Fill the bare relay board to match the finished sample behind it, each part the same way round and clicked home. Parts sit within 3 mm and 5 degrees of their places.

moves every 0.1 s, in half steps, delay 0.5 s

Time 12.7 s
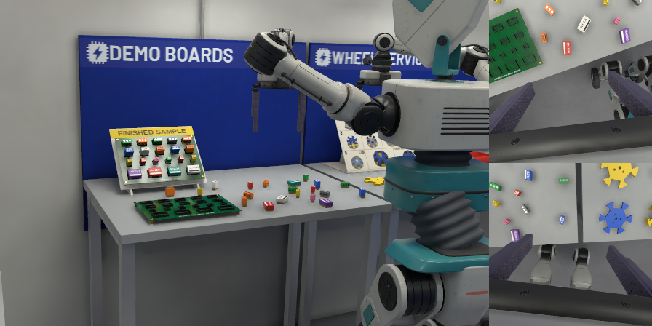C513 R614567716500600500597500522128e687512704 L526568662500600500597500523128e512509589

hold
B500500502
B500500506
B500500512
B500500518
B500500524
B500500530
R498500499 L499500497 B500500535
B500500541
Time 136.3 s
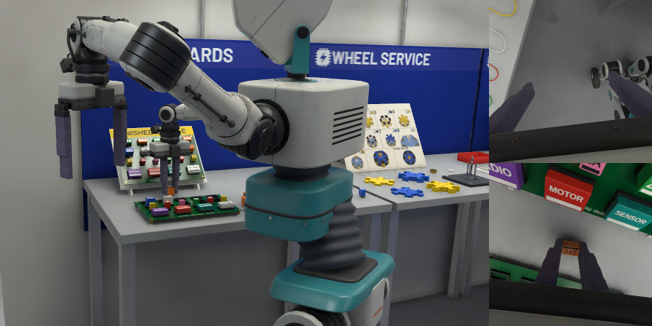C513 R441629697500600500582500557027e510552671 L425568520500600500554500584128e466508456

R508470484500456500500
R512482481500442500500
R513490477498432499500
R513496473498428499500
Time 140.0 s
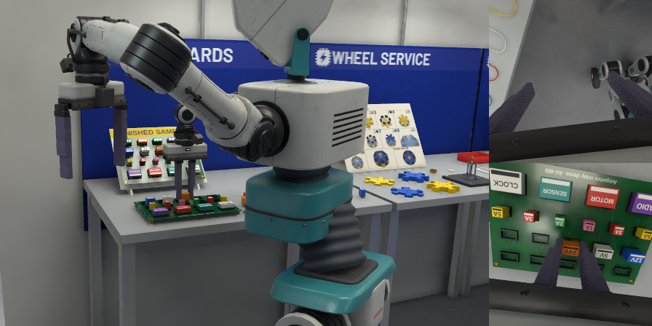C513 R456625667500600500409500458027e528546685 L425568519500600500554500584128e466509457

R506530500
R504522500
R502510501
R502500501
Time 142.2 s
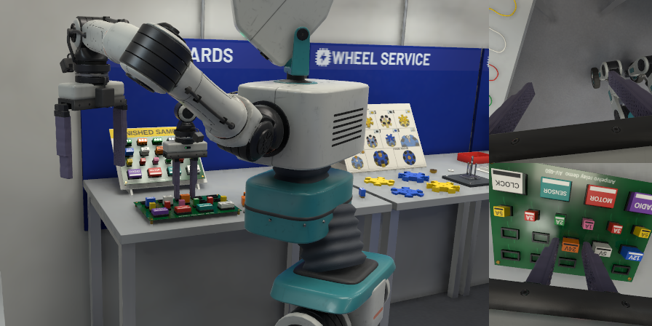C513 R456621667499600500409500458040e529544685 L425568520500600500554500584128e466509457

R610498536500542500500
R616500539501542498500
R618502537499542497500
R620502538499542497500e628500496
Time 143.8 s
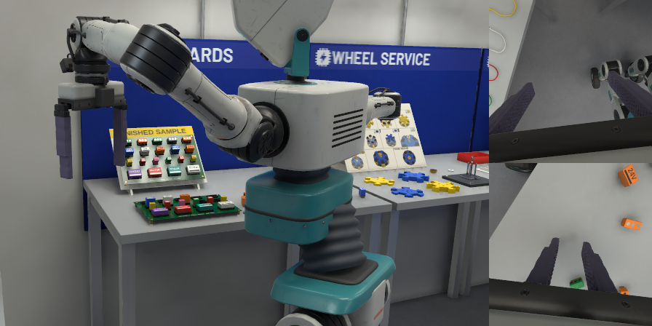C513 R547618696499600500424499565040e619549673 L425568520500600500554500584128e466509457

R617500537501544498500e529504447
R611500535501542498500e520504459
R597502533501538498500e513504471
R578506526501530498500e506504485
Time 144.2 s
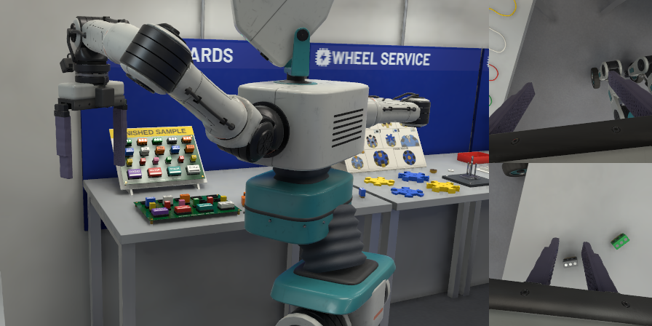C513 R573618704499600500449500586040e632551657 L425568519500600500554500584128e466509457

R557514520501522498500
R535522514501514498500
R519530507
R507538503501502498500
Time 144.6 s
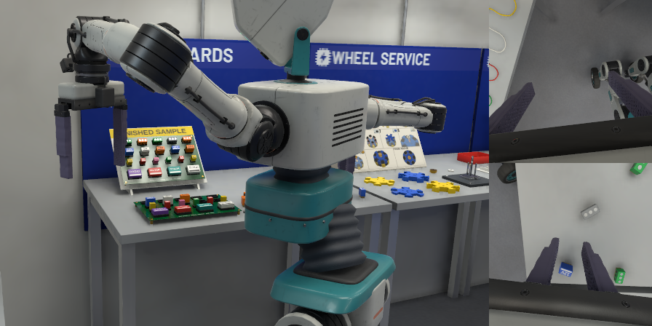C513 R597618712499600500478500598040e637552648 L425568520500600500554500584128e466509457

R502538501
R498530499
R498520499
hold
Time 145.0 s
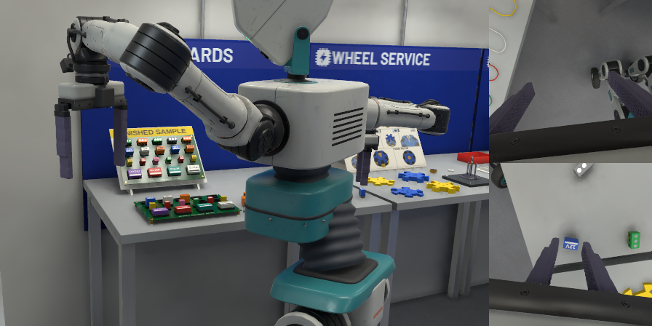C513 R606623715500600500490500599040e637553646 L425568520500600500554500584128e466509457

hold
hold
R500500500500500500460
hold
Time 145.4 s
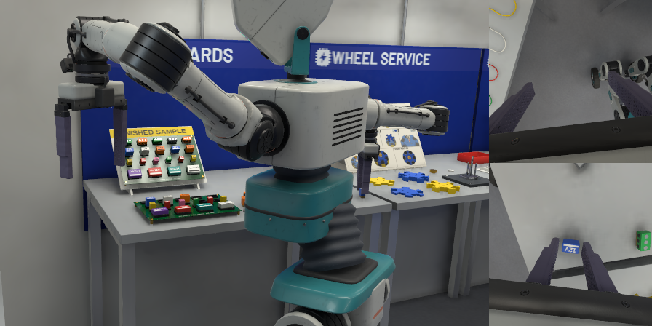C513 R606629715500600500490500600040e637554647 L425568520500600500554500584128e466509457

hold
hold
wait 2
R500488500
R500468500
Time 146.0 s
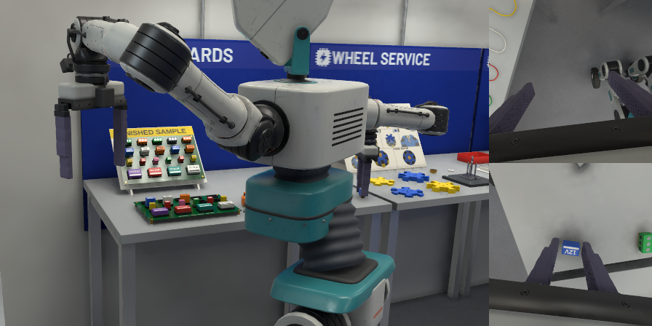C513 R606630715500600500490500600040e637554647 L425568520500600500554500584128e466509457

R494454498500498500500e501500498
R481452493500492500500
R459456489500484500500
R437464480500476500500
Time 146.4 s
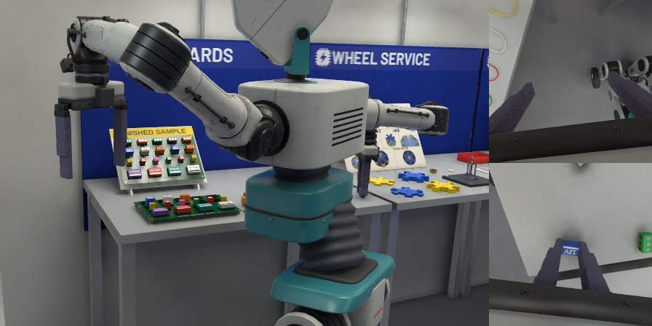C513 R606628715500600500490500600027e637553647 L425568520500600500554500584128e466509457

R416476474498466499500
R398486469497458501500
R389494465499456502500e476500544
R383498463499454502500e472502551
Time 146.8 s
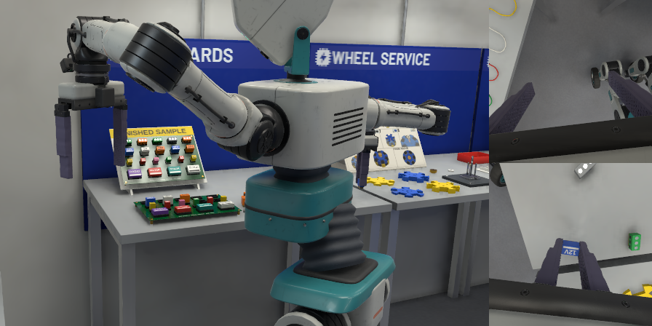C513 R602619713500600501484500599027e637552647 L425568520500600500554500584128e466509457

R382500463499454502500e461494562
R382500463497454501500e452490569
R382500463499454502500e439488573
R382500463499454502500e431488574
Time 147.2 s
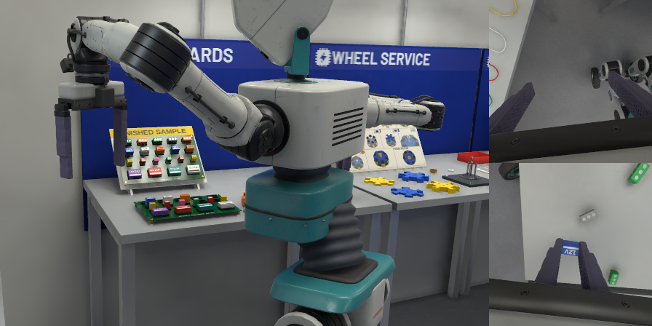C513 R580615707501600500456500590027e634551654 L425568520500600500554500584128e466509457

R382500463499454502500
R382500463499452502500
R381500464499452502500
R381500464499454502500
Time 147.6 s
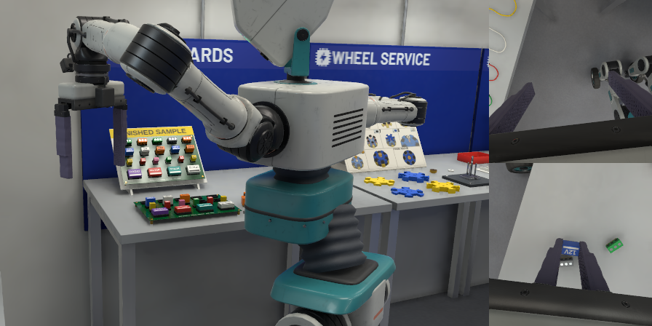C513 R554615699501600500427500569027e623549669 L425568520500600500554500584128e466509457

R382500463499454502500e384482545
R382500463499454502500
R381500464501454503500
R382500463501454503500
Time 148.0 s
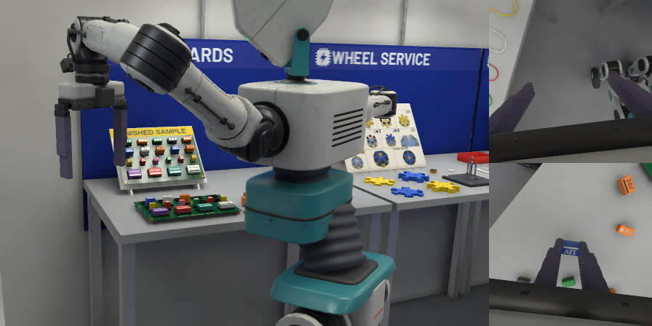C513 R528615691501600500408501538027e603546685 L425568520500600500554500584128e466509457

R385500464499454502500
R389500465499454502500e387492493
R402504470501458503500e404492486
R419514477501466503500
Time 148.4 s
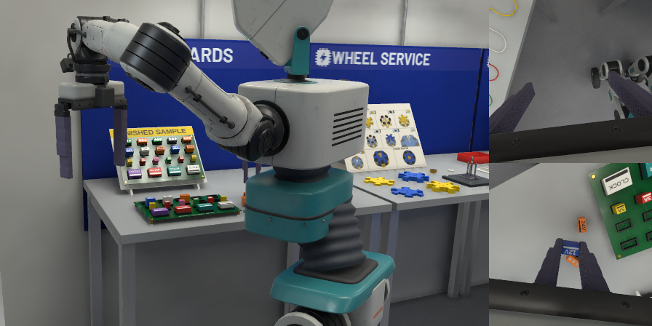C513 R502615683501600500400501504027e576543694 L425568520500600500554500584128e466509457

R442528484499478502500
R463542490499486502500
R482538495
R494520498
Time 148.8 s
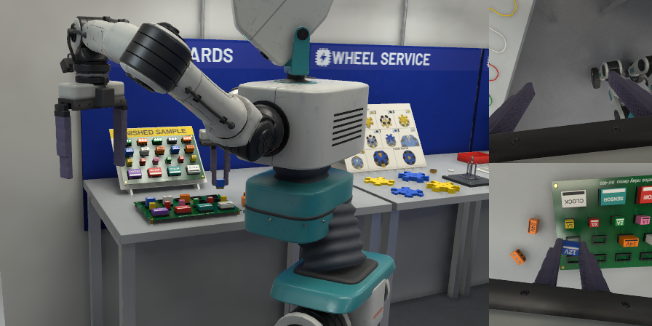C513 R478615675501600500405501470027e550542693 L425568520500600500554500584128e466509457

hold
hold
hold
R499508502
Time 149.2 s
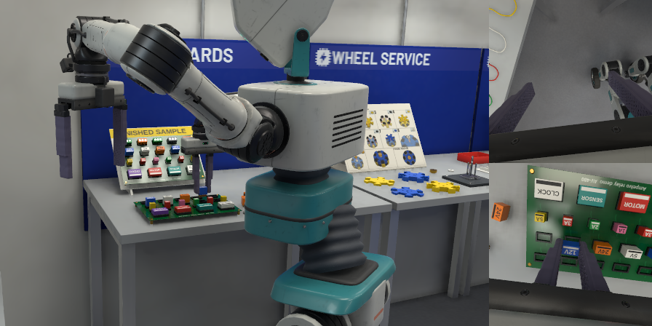C513 R469623672500600500409500459027e541545690 L425568520500600500554500584128e466509457

R502514501
R504512501
R506508502
R502506501
R499508497
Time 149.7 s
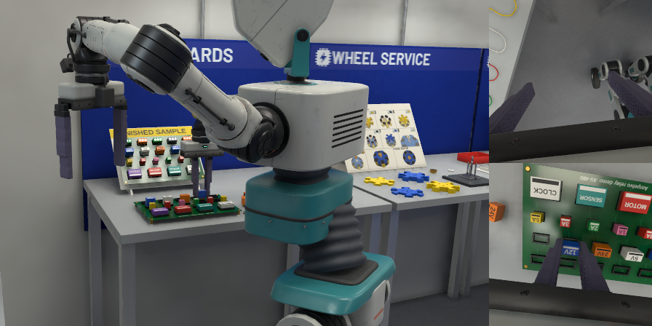C513 R469623672500600500409500459027e541546691 L425568520500600500554500584128e466509457

R501516498
R504524500
R509530499
R509532499
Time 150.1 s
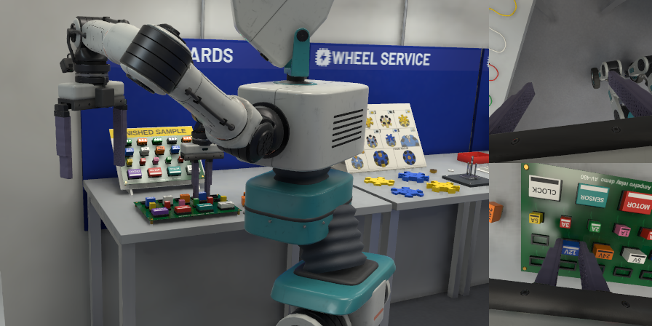C513 R469625672499600500409499459027e541547691 L425568519500600500554500584128e466509457

R506524500
R504512500
R502504501
R500496500
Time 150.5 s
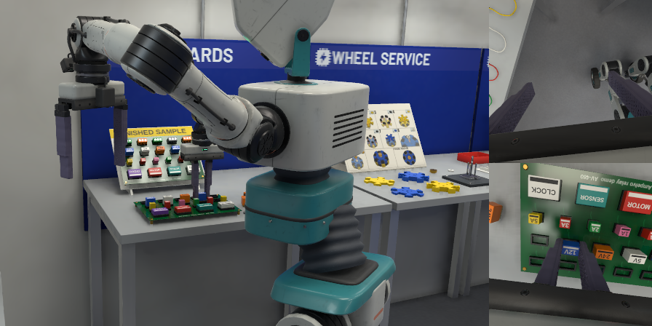C513 R469626672499600501409499459027e541547691 L426568519500600500554500584128e466509457

hold
hold
hold
R500500500
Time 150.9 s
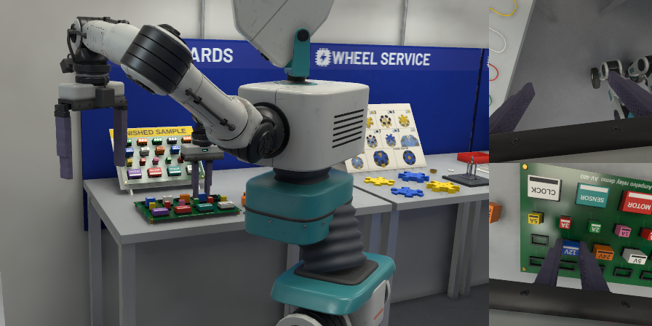C513 R469626672499600500409500459027e541547691 L425568519500600500554500584128e466509457

R502504501
hold
hold
R502506501499500497510
R502506501499500497509
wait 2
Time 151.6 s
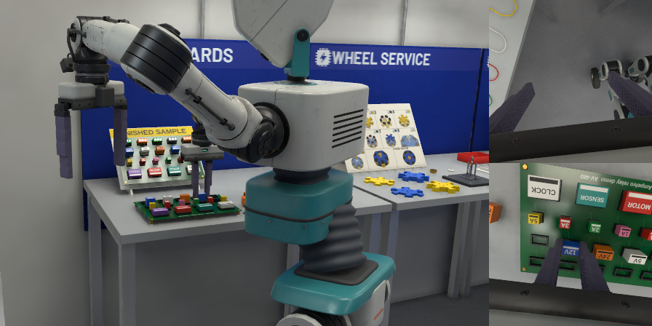C513 R469626672499600500409500459027e541547691 L425568519500600500554500584128e466509457

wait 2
R498496499
R498478499
R502460501e504478501
R514458501500502500500e519472505
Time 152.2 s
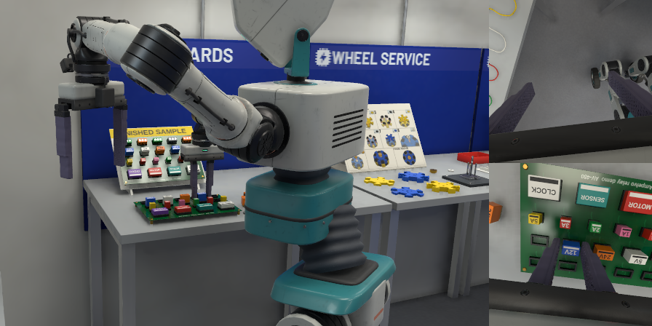C513 R469627672500600500409500459036e541547690 L425568520500600500554500584128e466509457

R528468505499506502500e531484510
R553484508500510500500e554494515
R575494512500516500500
R595500515501520498500
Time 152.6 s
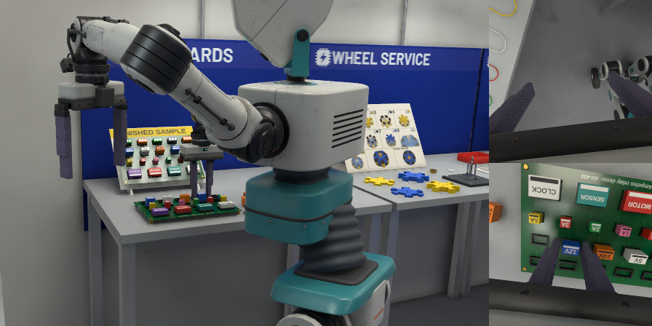C513 R469624672500600500409500459036e541545691 L425568520500600500554500584128e466509457

R600500518501524498500
R590506516498522499500
R573510511498516499500
R548518508501510498500
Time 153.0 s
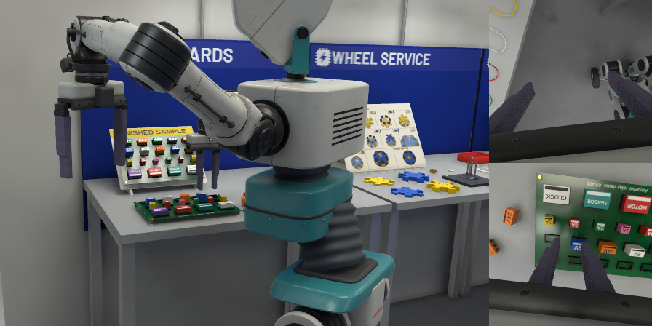C513 R478618674500600500407500464036e553543693 L425568520500600500554500584128e466509457

R528526505
R514534501499502497500
R504540501
R500536500
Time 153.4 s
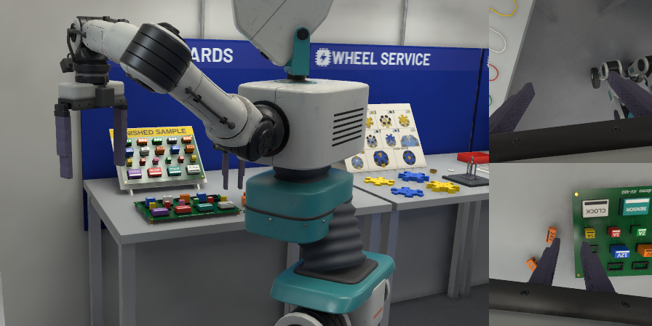C513 R498618677499600500402499480036e573544694 L425568520500600500554500584128e466509457

R498526499
R500514500
hold
hold
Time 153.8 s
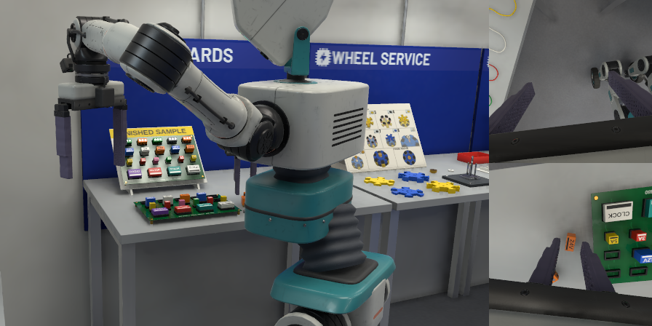C513 R503625678500600500401500483036e576546694 L425568520500600500554500584128e466509457

hold
R500500500500500500464
hold
hold
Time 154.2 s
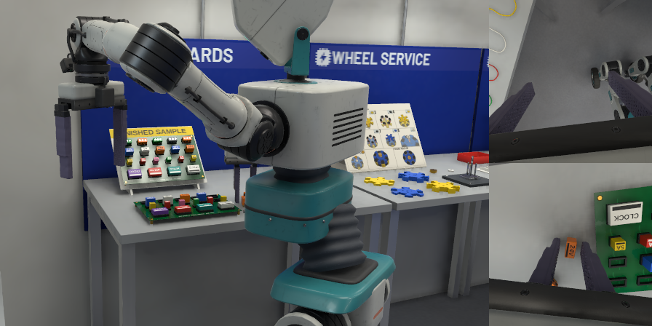C513 R503629678500600500401500483036e575548694 L425568520500600500554500584128e466509457

hold
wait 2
R500488500
R500468500
R497454501500504500500e504480500 Le499500502
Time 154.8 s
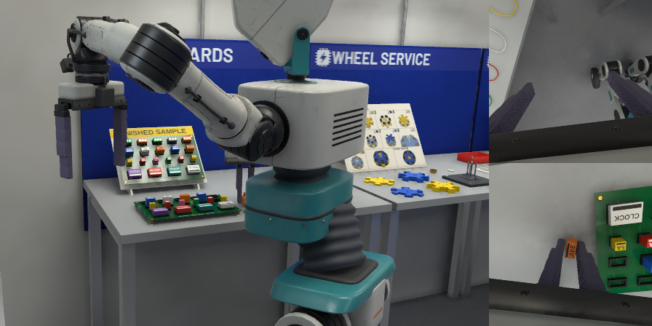C513 R503629678500600500401500483015e575548694 L425568520500600500554500584128e466509457

R491450501500512500500
R486456499500524500500
R477466499500538500500
R470476501500552500500
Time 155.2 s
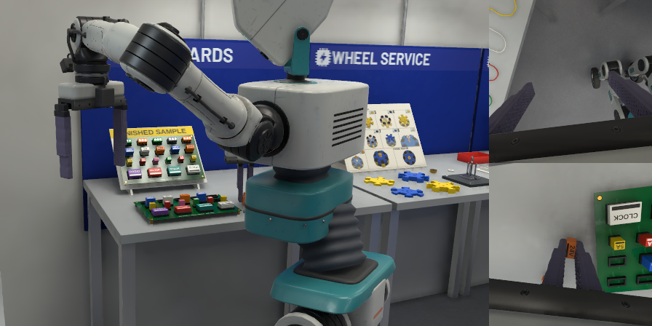C513 R503626678500600500401500483015e575547694 L425568520500600500554500584128e466509457

R463486501500564500500
R459492501500572500500
R457498500500574500500e453490499
R457500500500572500500
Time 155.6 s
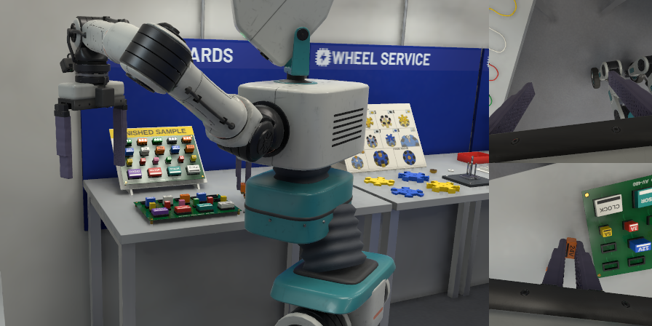C513 R499616678500600500400500507015e573543694 L425568520500600500554500584128e466509457

R459500501502572501500
R463506501502566501500
R470516499500554500500
R479528498499538502500
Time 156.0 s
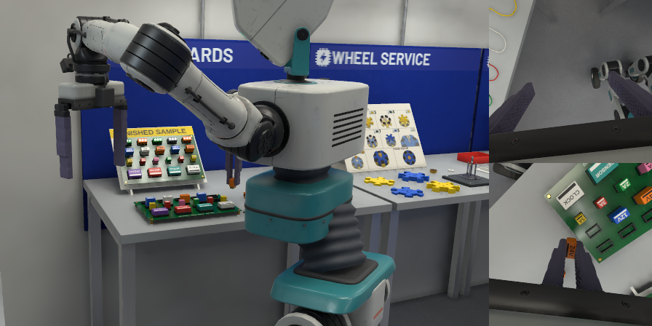C513 R490615678500600500418500557015e564542694 L425568520500600500554500584128e466509457

R487542499499522502500
R493538502500512500500
R497520501
hold
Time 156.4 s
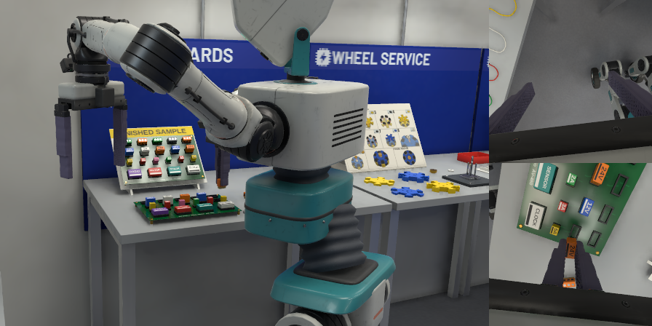C513 R483617678501600500451500587015e556542694 L425568520500600500554500584128e466509457

hold
hold
R500508500
R500514500
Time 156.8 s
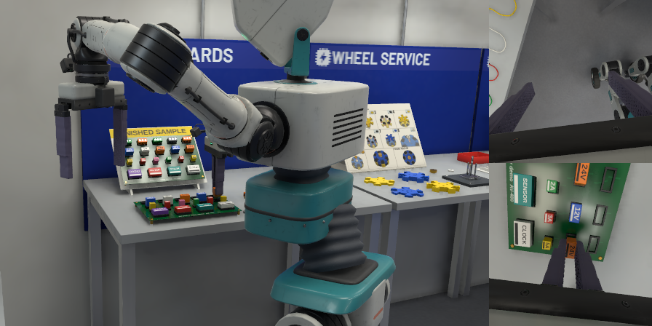C513 R481623678500600500459500591015e554545694 L425568520500600500554500584128e466509457

R501512496
R503508497
R502508501
R500508504
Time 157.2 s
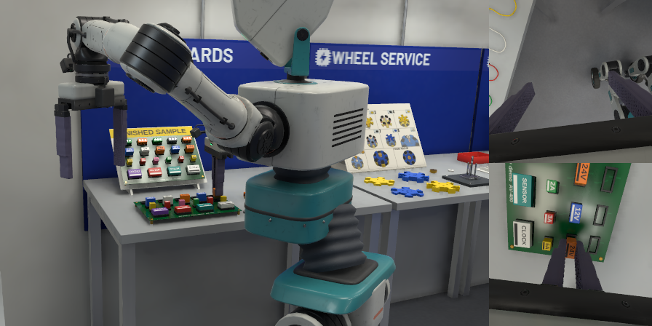C513 R482624678500600500458500591015e554546694 L425568520500600500554500584128e466509457

R503514503500500500500
R504524500
R507528498
R507530498
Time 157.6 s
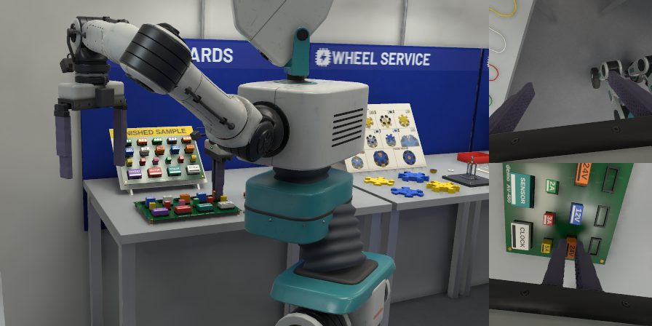C513 R481626678500600500458500591015e554546694 L425568520500600500554500584128e466509457

R504522500
R504512500e494496500
R502502501
R500496500
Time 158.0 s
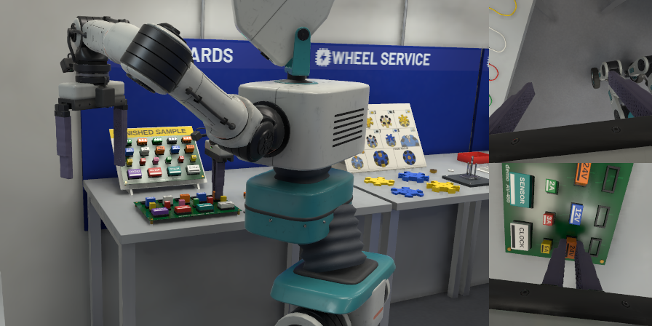C513 R481626678499600501458499591015e555547694 L426568519500600500554500584128e466509457

R500494500
hold
hold
R500494500500500500513
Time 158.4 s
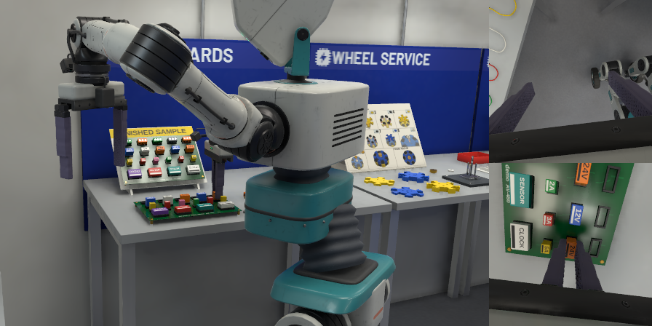C513 R481626678500600500458500591015e554546694 L425568520500600500554500584128e466509457

hold
hold
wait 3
R500498500
R500480500
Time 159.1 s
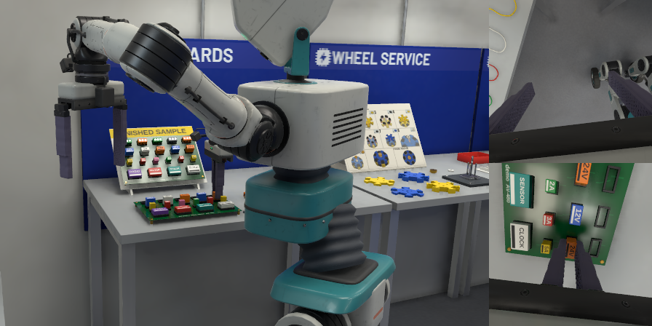C513 R481626678500600500458500591017e554545694 L425568520500600500554500584128e466509457

R502462501
R512464507500502500500
R526478516500506500500
R546492531500510500500
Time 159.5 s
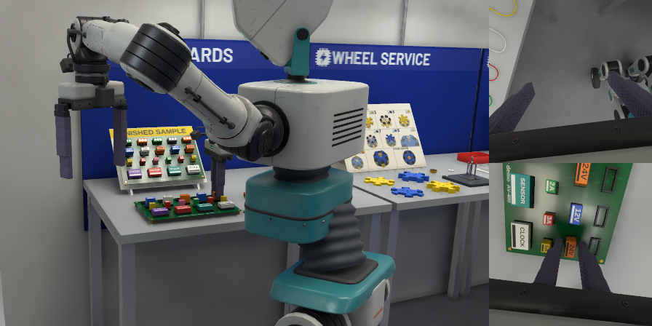C513 R481625678500600500458500591028e554545694 L425568520500600500554500584128e466509457

R564498544498514499500
R583498556498518499500
R596500563501520498500
R602500568501522498500
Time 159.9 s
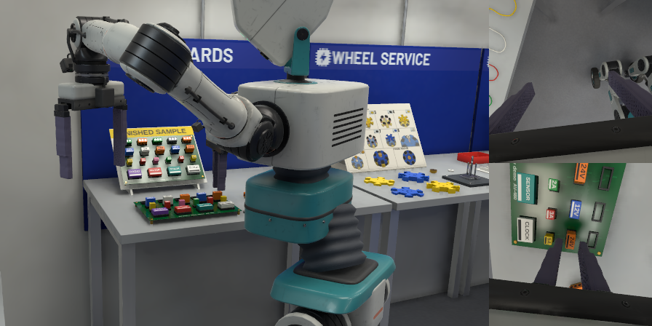C513 R485618681499600500461500592028e558543694 L425568520500600500554500584128e466509457

R606500569500522500500
R608502570500522500500
R606502569501520498500
R601500567501520498500
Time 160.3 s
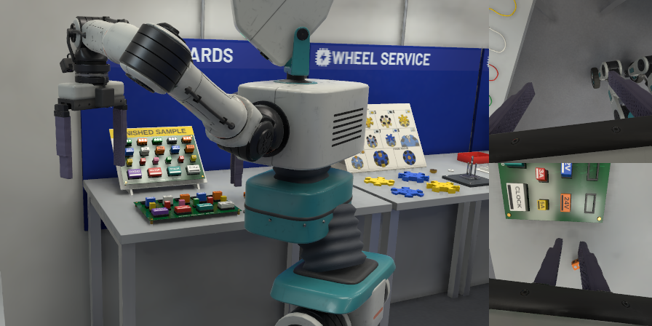C513 R504618693500600500474500597028e577544694 L425568520500600500554500584128e466509457

R594500562501522498500
R580504553501518498500
R563510542501514498500
R540516529
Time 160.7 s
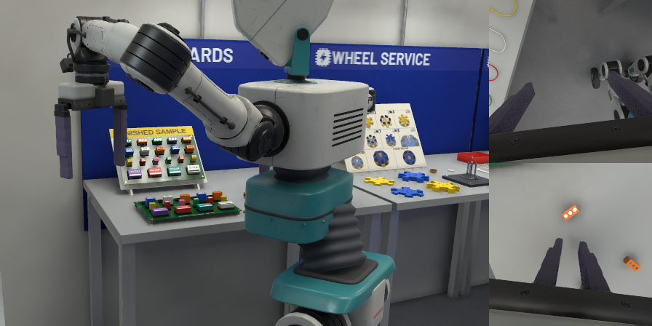C513 R528618708499600500490500599028e598546688 L425568520500600500554500584128e466509457

R523524518501504498500
R512536507
R504544501500502500500
R500538500
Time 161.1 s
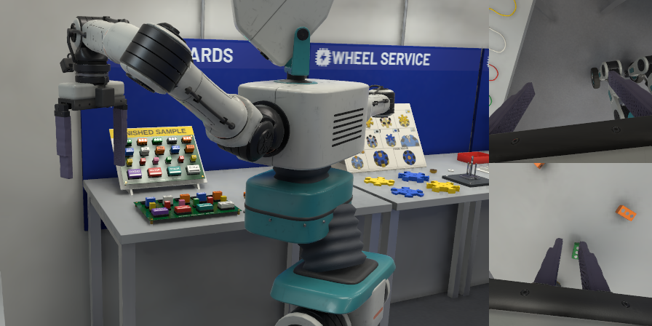C513 R544619719500600500503500600028e609546682 L425568520500600500554500584128e466509457

R500526500
R500512500
hold
R498500499
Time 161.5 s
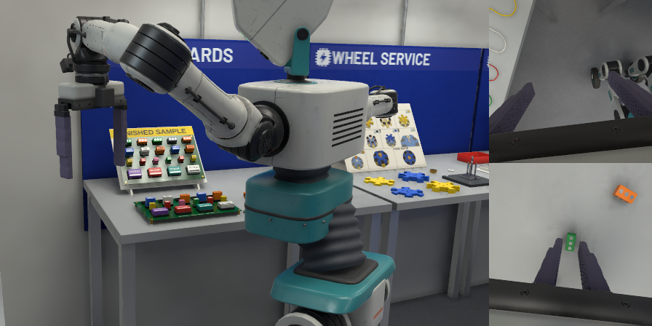C513 R546627720500600499504501600028e609546681 L425568520500600500554500584128e466509457

hold
hold
hold
R500500500500500500472
